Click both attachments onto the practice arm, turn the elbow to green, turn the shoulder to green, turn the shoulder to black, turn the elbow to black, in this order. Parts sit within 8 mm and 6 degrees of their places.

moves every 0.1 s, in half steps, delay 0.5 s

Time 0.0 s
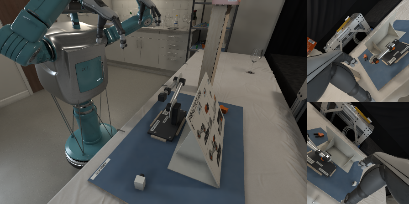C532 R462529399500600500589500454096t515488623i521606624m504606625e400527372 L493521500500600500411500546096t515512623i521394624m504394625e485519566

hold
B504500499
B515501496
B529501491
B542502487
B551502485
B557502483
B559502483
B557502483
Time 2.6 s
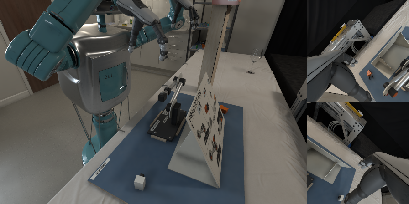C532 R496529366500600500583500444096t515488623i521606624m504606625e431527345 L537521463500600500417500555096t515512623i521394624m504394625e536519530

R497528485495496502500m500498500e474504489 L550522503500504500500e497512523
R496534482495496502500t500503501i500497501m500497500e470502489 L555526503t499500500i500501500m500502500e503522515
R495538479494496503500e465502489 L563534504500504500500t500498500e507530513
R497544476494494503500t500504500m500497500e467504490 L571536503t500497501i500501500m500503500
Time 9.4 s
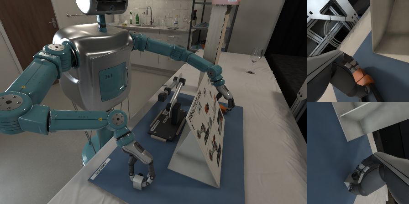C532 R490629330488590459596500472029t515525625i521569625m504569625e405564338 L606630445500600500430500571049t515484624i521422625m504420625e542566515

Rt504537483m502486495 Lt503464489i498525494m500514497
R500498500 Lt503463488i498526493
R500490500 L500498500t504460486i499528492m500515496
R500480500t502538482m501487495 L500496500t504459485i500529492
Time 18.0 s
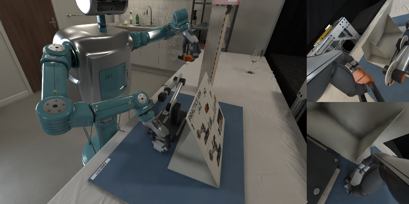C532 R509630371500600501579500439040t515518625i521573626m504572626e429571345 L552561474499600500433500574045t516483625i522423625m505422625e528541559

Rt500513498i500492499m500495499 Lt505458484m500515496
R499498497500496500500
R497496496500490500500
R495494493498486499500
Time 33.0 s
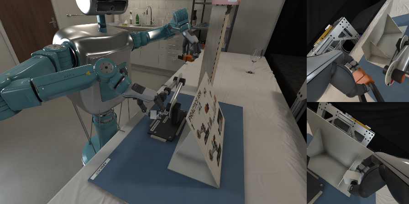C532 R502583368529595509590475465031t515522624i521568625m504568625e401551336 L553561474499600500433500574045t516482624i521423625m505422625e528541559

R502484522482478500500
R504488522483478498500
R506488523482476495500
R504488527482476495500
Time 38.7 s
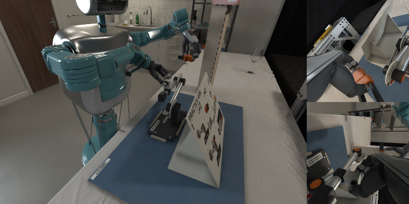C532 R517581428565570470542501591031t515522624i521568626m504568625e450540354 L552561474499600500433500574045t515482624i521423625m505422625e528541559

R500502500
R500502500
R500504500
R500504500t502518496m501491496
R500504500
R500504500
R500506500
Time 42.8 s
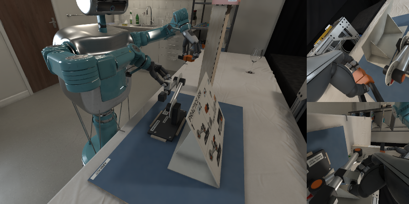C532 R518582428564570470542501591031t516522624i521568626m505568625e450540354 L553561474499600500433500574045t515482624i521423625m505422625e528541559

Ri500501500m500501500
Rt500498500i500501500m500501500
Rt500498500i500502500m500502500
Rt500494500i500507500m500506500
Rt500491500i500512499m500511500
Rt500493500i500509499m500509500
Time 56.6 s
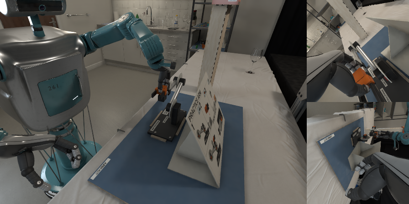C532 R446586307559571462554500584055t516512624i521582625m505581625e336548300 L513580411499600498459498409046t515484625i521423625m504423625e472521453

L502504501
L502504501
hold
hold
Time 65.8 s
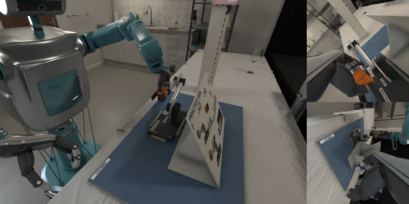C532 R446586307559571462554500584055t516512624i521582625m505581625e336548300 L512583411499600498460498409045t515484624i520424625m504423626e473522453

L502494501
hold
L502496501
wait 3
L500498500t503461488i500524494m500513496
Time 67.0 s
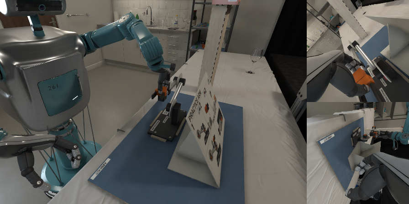C532 R446586307559571462554500584055t516512624i521582625m505581625e336548300 L513581411499600498459498409045t515484624i520424625m504423626e472522454

L500486500
L500488500
L500488500
L500488500
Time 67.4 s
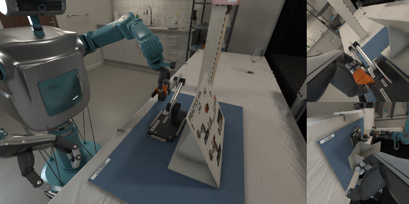C532 R446586307559571462554500584055t516512624i521582625m505581625e336548300 L513579411499600498459498409045t515483624i521424625m504423625e472521454

L500490500
L500494500
hold
hold
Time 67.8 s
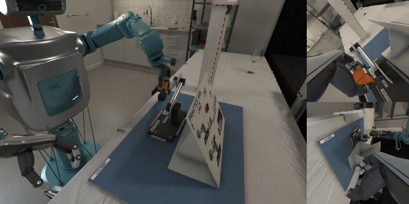C532 R446586307559571462554500584055t516512624i521582625m505581625e336548300 L513577411499600498459498409045t515483624i521424625m504423625e472520454

hold
hold
L500502500
L500504500
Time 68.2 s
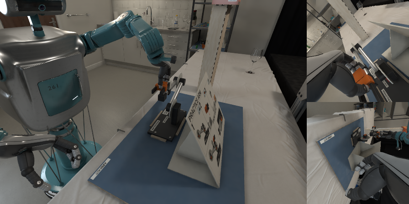C532 R446586307559571462554500584055t516512624i521582625m505581625e336548300 L513575411499600498459498409045t515483624i521424625m504423625e472519454

L500504500
L500506500
L500508500
L500508500
L500506500
L500506500t505461487i499526493e497498496
L500506500
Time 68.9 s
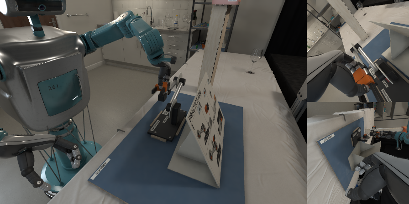C532 R446586307559571462554500584055t516512624i521582625m505581625e336548300 L513576411499600498459498409045t515483624i521424625m504423625e472520454

L500506500
L500508500
L500510500
L498508499
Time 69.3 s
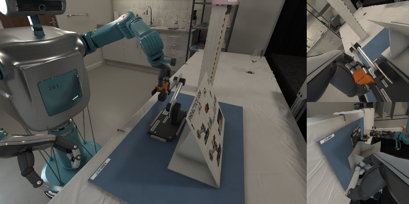C532 R446586307559571462554500584055t516512624i521582625m505581625e336548300 L513577411499600498459498409045t515483624i521424625m504423625e472520454

L500508500
L500508500
L500508500
L500508500t502461487
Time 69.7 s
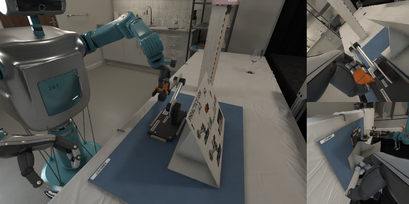C532 R446586307559571462554500584055t516512624i521582625m505581625e336548300 L513579411499600498459498409045t517483624i521424625m504423625e472520454

L500508500
L500508500
L500508500
L500510500
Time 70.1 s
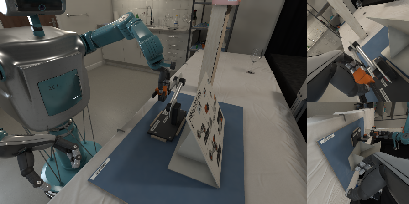C532 R446586307559571462554500584055t516512624i521582625m505581625e336548300 L513581411499600498459498409045t517483624i521424625m504423625e472521454

L502510501
L502510501496500503500
L502512501
L501514503
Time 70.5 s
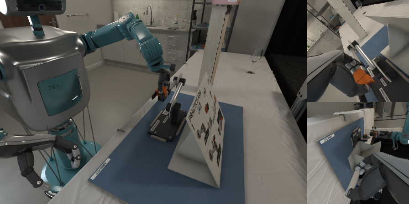C532 R446586307559571462554500584055t516512624i521582625m505581625e336548300 L512582411499600498459498409045t516483624i521424625m504423625e472522454

L501516503496502503500
L503518504494502503500
L503520504
L504522502493500505500
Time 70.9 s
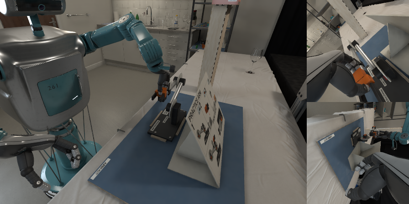C532 R446586307559571462554500584055t516512624i521582625m505581625e336548300 L512583411499600498459498409045t516483624i521424625m504423625e473523453

L504524502
hold
L503526504491502504500
hold
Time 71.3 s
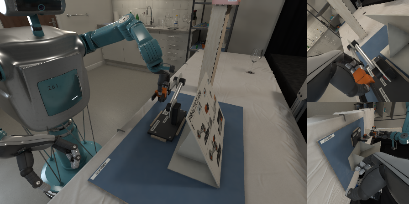C532 R446586307559571462554500584055t516512624i521582625m505581625e336548300 L512583411500600498459498409045t516483624i521424625m503424625e473523454

L503528504
hold
hold
hold
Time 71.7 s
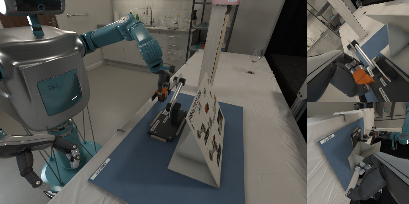C532 R446586307560571462554500584055t516512624i521582625m505581625e336548300 L512583411500600498460498409045t516483624i521424625m503424625e473523453

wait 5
L503526504
L503524504
L503522504
L503520504495502506500
L503518504
L503514504
L503512504494500503500
L503510504496500503500
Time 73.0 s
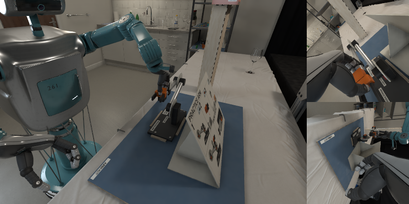C532 R446586307560571462554500584055t516512624i521582625m505581625e336548300 L512583411500600498459498409045t516483624i521424625m503424625e473523454

L503508504
L501506503
L501504503496502503500
L501500503499502502500
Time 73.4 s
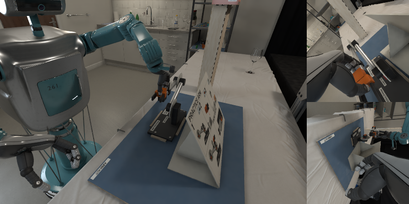C532 R446586307560571462554500584055t516512624i521582625m505581625e336548300 L512583411500600498459498409045t516483624i521424625m503424625e473523454

hold
L501498503
L501496503
L502496501
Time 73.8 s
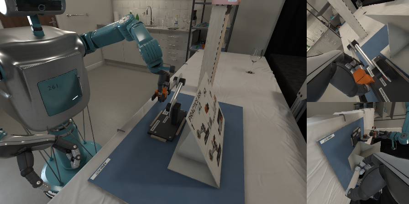C532 R446586307559571462554500584055t516512624i521582625m505581625e336548300 L512583411500600498460498409045t516483624i521424625m503424625e473523454

hold
hold
hold
hold
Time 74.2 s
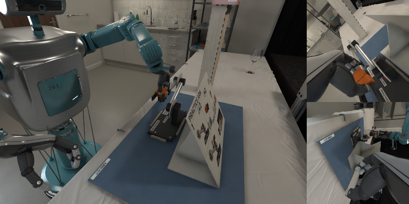C532 R446586307559571462554500584055t516512624i521582625m505581625e336548300 L512583411500600499459499409045t516483624i521424625m503424625e473523454

L501496503
hold
L502496501
L502496501
L502496501497500501500
hold
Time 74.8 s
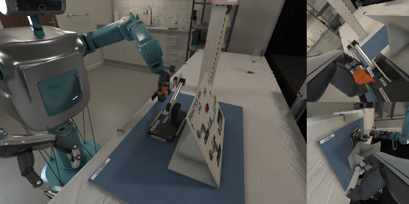C532 R446586307559571462554500584055t516512624i521582625m505581625e336548300 L512583411499600498459498409045t516483624i521424625m503424625e473523454

L502496501
hold
L502496501
L502494501497502501500
hold
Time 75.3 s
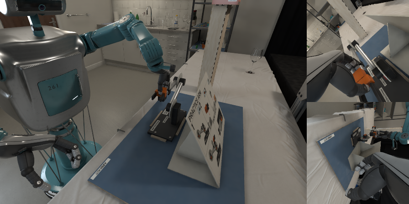C532 R446586307559571462554500584055t516512624i521582625m505581625e336548300 L512582411499600498460498409045t516483624i521424625m503424625e473523454

hold
L502496501
hold
hold
hold
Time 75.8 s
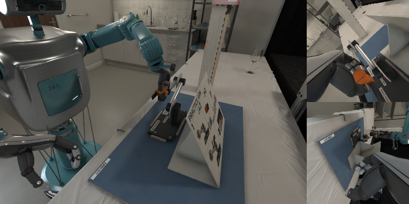C532 R446586307559571462554500584055t516512624i521582625m505581625e336548300 L512582411499600497459497409045t516483624i521424625m503424625e473522454

hold
L504498502
hold
hold
L502500501
hold
L502502501
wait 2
Lt501479496i500513498m501507498
L502502501t500499500i500501500m500501500
Lt500501500i500499500m500499500
Lt500501500i500498500m500498500
Lt500501500i500498500m500497500
Lt500502500i500498500m500496500
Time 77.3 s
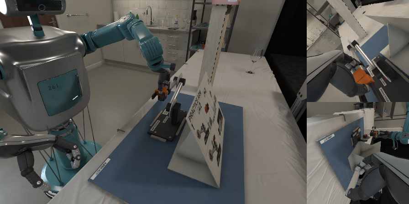C532 R446586307559571462554500584055t516512624i521582625m505581625e336548300 L512582411499600497459497409045t516484624i521424625m503424625e473522455

Lt500506499i500494500m501491499
Lt499503499i500495500m501490499
Lt499501500i500498500m502490499
Li500502500m502490500
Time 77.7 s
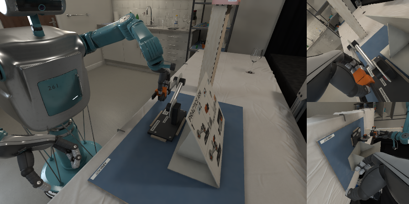C532 R446586307559571462554500584055t516512624i521582625m505581625e336548300 L513582411499600497459497409049t516486625i521421625m503423626e473522455

Lt500498500m502489500
Lm502489500
Lt500499500m502488500
Lm502488500
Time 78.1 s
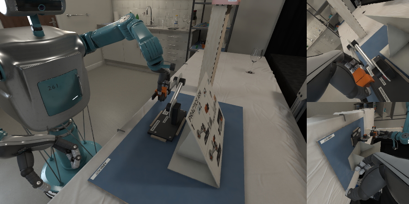C532 R446586307559571462554500584055t516512624i521582625m505581625e336548300 L512582411499600496459496409057t516490624i521416625m503421625e473522455

Lm502488500
L504502505t500499500i501501500
L504502502m502487500
L504500500
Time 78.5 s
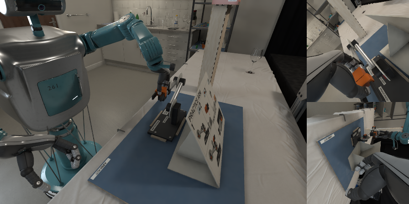C532 R446586307559571462554500584055t516512624i521582625m505581625e336548300 L512582411499600496459496409055t515488624i521418625m504420625e473522455

L504500502i500502500
hold
L504500505503502499500i500503500m502490500
L505500503505502498500
L505498503505502498500i499504499
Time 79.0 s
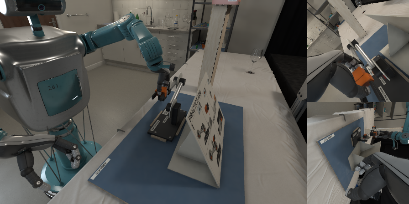C532 R446586307559571462554500584055t516512624i521582625m505581625e336548300 L512582410499600496460496409056t515488624i521417625m504418625e473522454

L505496503506502497500e494494486
L505496503509502496500i499504500m501491501
L504496502509502496500
L504498502508502497500
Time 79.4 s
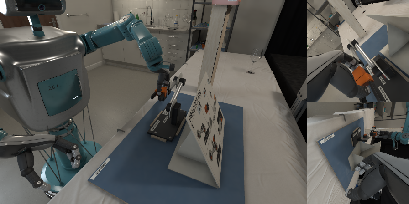C532 R446586307559571462554500584055t516512624i521582625m505581625e336548300 L512582410499600497460497409056t515488624i522417625m504416625e473522454

L504498502506502497500i500503500
L503498504506500497500m500493500
Lm500494499
Li501500500m500495499
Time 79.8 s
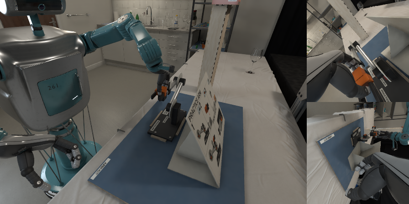C532 R446586307559571462554500584055t516512624i521582625m505581625e336547300 L512582410501600502460502409056t515488624i521419625m505415625e471522451

Li501498500m500497499
L500502500m500498500
Li500498500m500504500
Lt500498500i500501500
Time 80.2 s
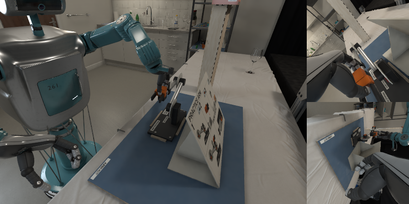C532 R446586307559571462554500584055t516512624i521582625m505581625e336547300 L512581410503600506460507409056t515488624i521421625m505414626e470523449

L500502500503502499500m500505500
L500502500504502497500m500505500
L500502500505500498500m500505500
L502502501505500498500t500494500i500504500m500501500
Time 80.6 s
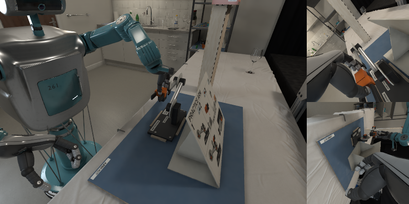C532 R446586307559571462554500584055t516512624i521582625m505581625e336547300 L512581411504600507460508409057t515488624i522419625m504412625e470523448

L502502501504500497500t500487498i499508499m500502499
Lt499500500i500499500m500501500
L499500502503500499500i500498500
hold
hold
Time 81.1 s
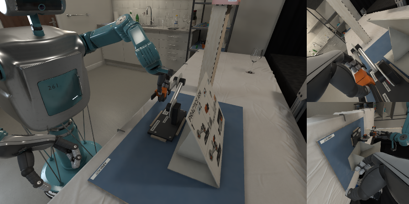C532 R446586307559571462554500584055t516512624i521582625m505581625e336547300 L512581411505599510459511409051t516486624i521421625m504419625e470523447

hold
L500502500
L500504500t500499500
L500506500
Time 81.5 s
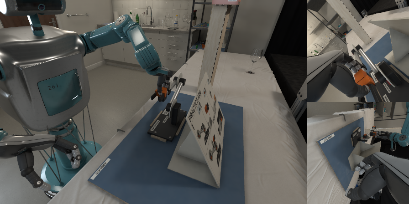C532 R446586307559571462554500584055t516512624i521582625m505581625e336547300 L513582411506599512459513410050t515486624i521421625m505420625e470523447

L501506503
L501506503
L500508500
L502508501t500498500
L502506501
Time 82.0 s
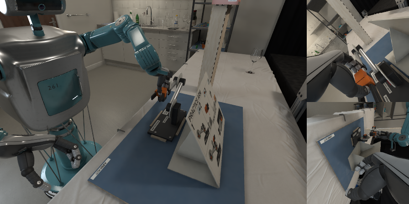C532 R446586307559571462554500584055t516512624i521582625m505581625e336547300 L513582411506599512459514410051t515486624i521421625m505420625e470524446

L502504501m499500500
Lt500499500i500505500
hold
Li500505500
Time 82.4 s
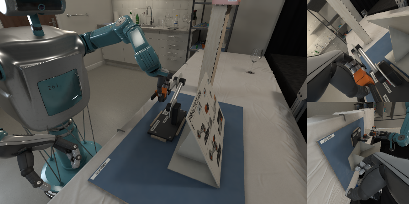C532 R446586307559571462554500584055t516512624i521582625m505581625e336547300 L512583411506599512459514410051t515487624i521421625m504421625e470524447

Lt501493500i500503500m501502500
Lt502480497i499510498m501506499
Lt503469493i499517496m501509498
Lt503467492i499519496m500510498
Lt503467491i500521495m500511497
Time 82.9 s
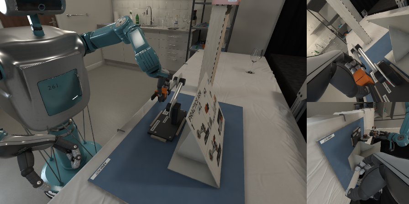C532 R446586307559571462554500584055t516512624i521582625m505581625e336547300 L513584411506599513459514410050t515487624i521423625m504422625e470525446

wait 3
L500500500500498500500t503464490i499523494m500512497
Lt503463489m500513497
Li499524494
hold
L500502500
hold
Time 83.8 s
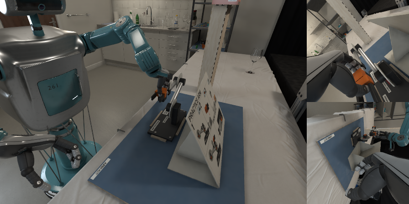C532 R446586307559571462554500584055t516512624i521582625m505581625e336547300 L513584411506599512459513410046t515484624i522424625m504423625e470525446

L500504500
hold
L500506500497500501500
L500506500
L500508500
L500510500
L500512500499500502500
L500514500
L500514500496500503500
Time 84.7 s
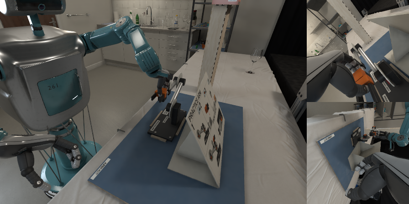C532 R446586307559571462554500584055t516512624i521582625m505581625e336547300 L513584411505599511460513409046t515484624i522424625m504423625e470525447

L500516500
L500518500
hold
L500520500
L500522500498500504500
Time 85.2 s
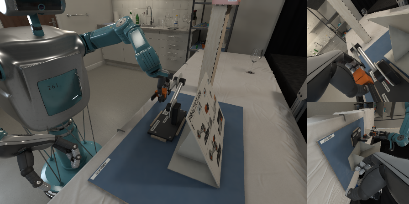C532 R446586307559571462554500584055t516512624i521582625m505581625e336547300 L513584411505599511460512409046t515484624i522424625m504423625e470525447

hold
hold
hold
hold
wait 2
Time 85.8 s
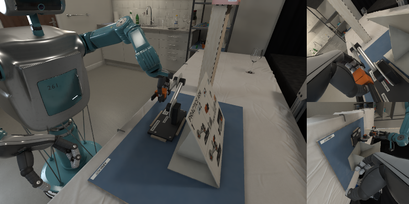C532 R446586307560571462554500584055t516512624i521582625m505581625e336547300 L513584411505599509460511409046t515484624i522424625m504423625e471525447

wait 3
L500520500
L500520500499500502500
L500518500
L500516500502500501500
L501514498
hold
L500512500
L500508500502500501500
hold
L498506499
L498502499
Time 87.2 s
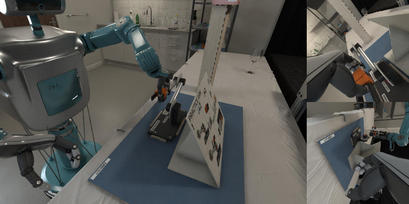C532 R446586307559571462554500584055t516512624i521582625m505581625e336548300 L513584411505599511460512409046t515484624i522424625m504423625e470525447

L498500499503500499500
L498498499
hold
hold
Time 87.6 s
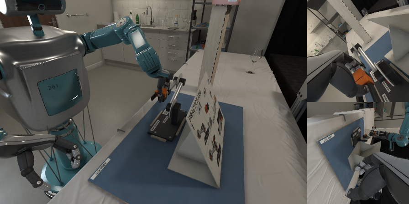C532 R446586307559571462554500584055t516512624i521582625m505581625e336547300 L513584411505599511460512409046t515484624i522424625m504423625e470525446

L498496499500500500500
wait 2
L498500499t502481497i499512498m500507499
L498502499t499500500i500501500m500501500
Lt500501500i500499500m500499500
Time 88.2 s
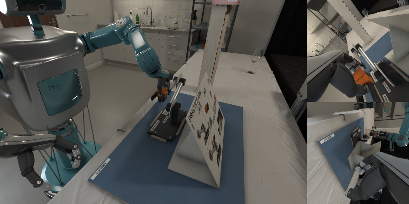C532 R446586307559571462554500584055t516512624i521582625m505581625e336547300 L513584411505599512460513409046t515484624i522424625m504423625e470525446

Lt500501500i500499500m500498500
L497502501t500501500i500498500m500498500
L495498502t500502500i500498500m500498500
L494492503t500502500i500498500m500498500
L494486503
L496476503i500501500m500501500
L498466504500502500500t500499500i499501500m500502500e494474503
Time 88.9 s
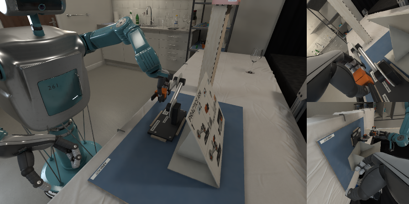C532 R446586307559571462554500584055t516512624i521582625m505581625e336547300 L512584411506599512460513409050t515486624i522422626m504421626e470525446

L499472502499508502500
L499482502499516502500t500498500
L501490503496522503500
L504492502496524503500
